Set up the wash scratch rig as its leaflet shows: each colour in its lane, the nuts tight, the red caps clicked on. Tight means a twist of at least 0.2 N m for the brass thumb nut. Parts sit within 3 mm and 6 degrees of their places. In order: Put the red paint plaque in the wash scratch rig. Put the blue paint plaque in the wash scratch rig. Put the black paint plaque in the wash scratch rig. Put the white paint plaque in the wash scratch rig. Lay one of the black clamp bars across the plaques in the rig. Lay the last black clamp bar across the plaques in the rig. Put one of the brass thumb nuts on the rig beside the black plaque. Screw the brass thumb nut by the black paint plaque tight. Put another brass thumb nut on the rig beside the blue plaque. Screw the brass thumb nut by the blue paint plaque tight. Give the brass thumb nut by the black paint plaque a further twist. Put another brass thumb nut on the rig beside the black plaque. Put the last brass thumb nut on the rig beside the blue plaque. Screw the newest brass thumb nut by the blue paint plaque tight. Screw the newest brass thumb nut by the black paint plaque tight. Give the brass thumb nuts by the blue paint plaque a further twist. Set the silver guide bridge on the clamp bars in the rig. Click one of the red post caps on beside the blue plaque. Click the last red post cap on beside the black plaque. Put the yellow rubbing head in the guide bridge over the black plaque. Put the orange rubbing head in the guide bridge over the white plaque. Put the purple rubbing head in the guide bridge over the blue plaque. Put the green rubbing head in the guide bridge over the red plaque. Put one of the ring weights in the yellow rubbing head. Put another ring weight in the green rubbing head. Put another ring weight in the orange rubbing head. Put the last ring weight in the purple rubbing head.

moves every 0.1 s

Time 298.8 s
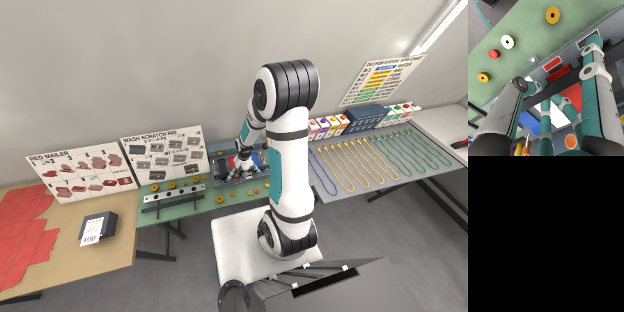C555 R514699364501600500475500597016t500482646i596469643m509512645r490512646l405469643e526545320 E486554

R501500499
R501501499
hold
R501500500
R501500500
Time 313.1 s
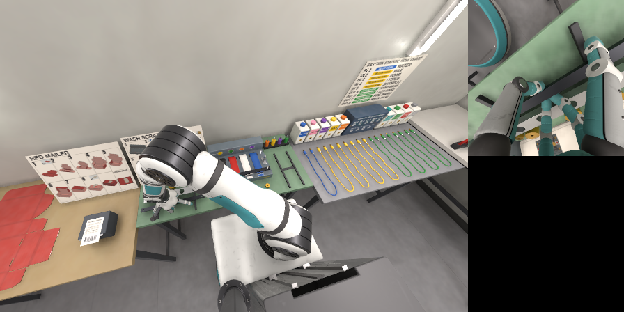C555 R419712322496599516475483595016t500483646i593470643m508513646r492513646l408470644e475563295 E486554

R505468501i497501501r503483491l501500500
R509465503501501500500m497483491l501500500
R513466506
R516467509501500500500
R520472512501500501500
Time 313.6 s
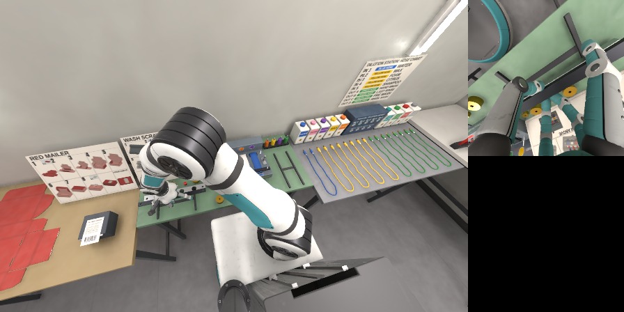C555 R424694325495598517475482595016t500482646i589471645m508512645r492512646l411471645e486551293 E486554

R525478514501501501500t500522486m499483491r502484491
R529486517501501500500
R532493519
R533498521501500500500r501484492
R533500523
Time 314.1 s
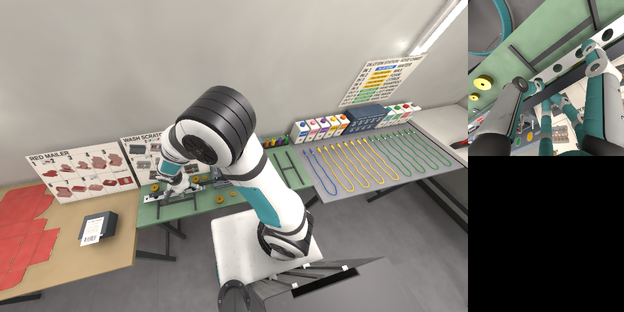C555 R439688335494598519476480595015t500482646i589471645m508512645r492512645l411471645e497544295 E486554

R533499523501500500500
R533497521
R532497521m500484492r500484492
R532497522501500500500
R532497522
